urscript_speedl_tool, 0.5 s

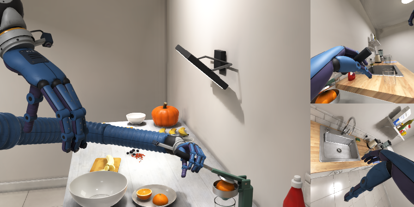R -185 188 547, 0 100 0, 82 0 -58, 116, tips 15 -27 139, 23 111 142, 6 111 142, -11 111 137. L 105 503 1058, -7 41 -91, -60 71 37, 26, tips 15 -21 144, 23 -62 142, 6 -62 143, -10 -63 138. Camera 768, 0 24 97, 100 1 0

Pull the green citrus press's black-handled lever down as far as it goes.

speedl(in_tool([0.000, 0.000, 0.000, 0.00, 0.00, 0.00]), a=5) # right
rq_move(0) # right
set_thumb([0.000, 0.000, 0.000]) # right
set_index([0.000, 0.000, 0.000]) # right
set_middle([0.000, 0.000, 0.000]) # right
set_ring([0.000, 0.000, 0.000]) # right
speedl(in_tool([-0.013, 0.085, 0.035, -0.33, 0.09, 0.31]), a=5) # left
rq_move(201) # left
set_thumb([0.000, 0.000, 0.000]) # left
set_index([0.000, 0.000, 0.000]) # left
set_middle([0.000, 0.000, 0.000]) # left
set_ring([0.000, 0.000, 0.000]) # left
